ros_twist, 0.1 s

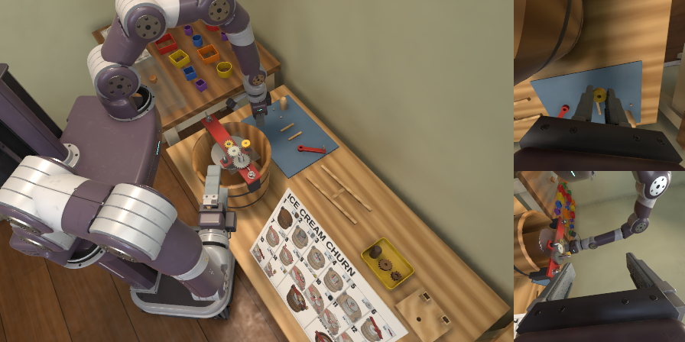R 330 -35 391, -6 100 0, 0 0 100, 94. L 369 372 117, 1 1 -100, -29 96 1, 24. Base. Camera 504 -405 1078, -11 50 -86, 99 9 -8

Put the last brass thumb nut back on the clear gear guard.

right_twist: {linear: {x: 0.000, y: 0.000, z: 0.000}, angular: {x: 0.00, y: 0.00, z: 0.00}}
right_gripper: {position: 0.094}
left_twist: {linear: {x: -0.042, y: -0.102, z: 0.254}, angular: {x: 0.03, y: -0.01, z: 2.11}}
left_gripper: {position: 0.000}
cmd_vel: {linear: {x: 0.000, y: 0.000}, angular: {z: 0.00}}
